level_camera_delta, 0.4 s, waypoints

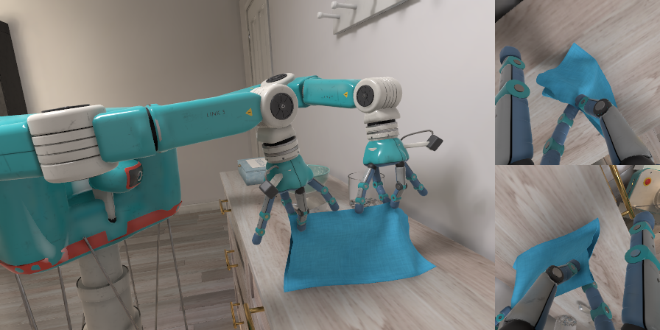R 73 227 557, 17 98 9, -35 -2 94, 0, tips 0 -5 125, 84 0 118, 0 8 125, -77 0 121. L 269 227 629, 6 99 -15, 34 -16 -93, 0, tips 0 6 125, 85 0 118, 0 -7 124, -77 0 121. Camera 1215, -2 20 98, 100 9 0

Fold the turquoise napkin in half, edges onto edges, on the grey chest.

R473543555501500500500t500512493i501500499m500485492r500500500 L472543555506500503500t500489494i501500499m500513493r499500500
